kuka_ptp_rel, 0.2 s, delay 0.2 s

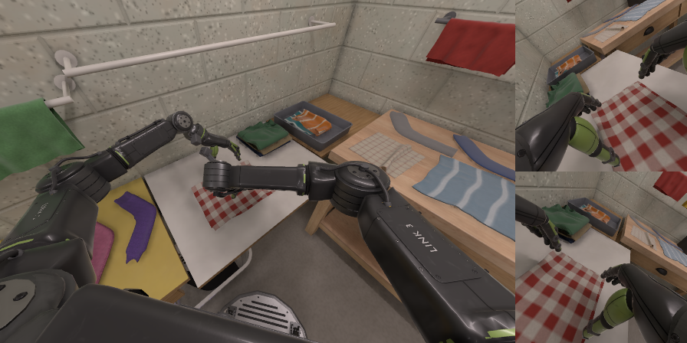R joints 78 -12 -96 81 -136 105 -45, 455 130 97, 14 13 -98, 76 -64 3, 96, tips 15 -9 124, 21 103 125, 4 102 125, -13 103 122, -28 102 104. L joints 63 49 -64 75 100 -61 -30, 559 243 97, -13 -15 -98, -67 74 -2, 96, tips 15 8 124, 21 -102 125, 4 -102 125, -13 -103 122, -27 -99 105. Torso joints 442. Base. Head 12 48. Camera 101 19 589, 66 14 -74, 20 -98 0

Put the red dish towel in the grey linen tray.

R: PTP_REL {A1 -0.61, A2 -0.87, A3 -0.62, A4 -1.13, A5 -0.34, A6 -0.52, A7 0.27}
R: SET_ring({ring_x 0.0, ring_y 1.3, ring_z 0.1})
L: PTP_REL {A1 -0.96, A2 0.46, A3 0.21, A4 0.01, A5 0.23, A6 0.47, A7 -0.88}
L: SET_thumb({thumb_x -0.1, thumb_y 1.4, thumb_z -0.2})
L: SET_middle({middle_x 0.0, middle_y -1.3, middle_z 0.0})
L: SET_ring({ring_x 0.0, ring_y -1.3, ring_z 0.0})
L: SET_little({little_x -0.1, little_y -1.1, little_z -0.8})
